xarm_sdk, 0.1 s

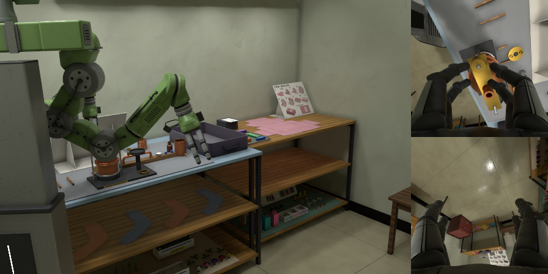R 105 -570 1068, 3 -34 -94, 100 8 0, 126, tips 18 -74 147, 18 74 147, -18 74 147, -18 -74 147. L 559 -46 1027, 0 1 -100, 97 24 0, 35, tips 19 26 147, 18 -25 147, -18 -25 146, -18 25 147. Base. Camera -1118 -595 1454, 96 1 -26, 0 -100 -4
right.set_servo_cartesian([105.2, -569.9, 1067.7, 179.9, 19.8, 94.7])
right.set_gripper_position(850)
right.move_thumb(18.4, -73.9, 146.6)
right.move_index(18.4, 73.7, 146.7)
right.move_middle(-18.4, 73.7, 146.7)
right.move_ring(-18.4, -73.7, 146.7)
left.set_servo_cartesian([559.0, -46.4, 1026.7, 180.0, -0.6, 104.1])
left.set_gripper_position(236)
left.move_thumb(18.7, 25.6, 147.0)
left.move_index(18.4, -25.5, 146.7)
left.move_middle(-18.4, -24.7, 146.5)
left.move_ring(-18.4, 24.5, 146.9)
base.move(0.0, 0.0, 0.0)

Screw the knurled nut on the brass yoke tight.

right.set_servo_cartesian([105.1, -569.6, 1067.8, 179.9, 19.9, 94.7])
right.move_thumb(18.4, -73.8, 146.7)
right.move_index(18.4, 73.6, 146.7)
right.move_middle(-18.4, 73.6, 146.7)
right.move_ring(-18.4, -73.6, 146.7)
left.set_servo_cartesian([566.1, -42.6, 1026.9, 180.1, -0.4, 133.5])
left.move_thumb(18.7, 25.5, 147.0)
left.move_index(18.4, -25.8, 146.3)
left.move_middle(-18.4, -25.1, 146.4)
left.move_ring(-18.4, 24.6, 146.9)
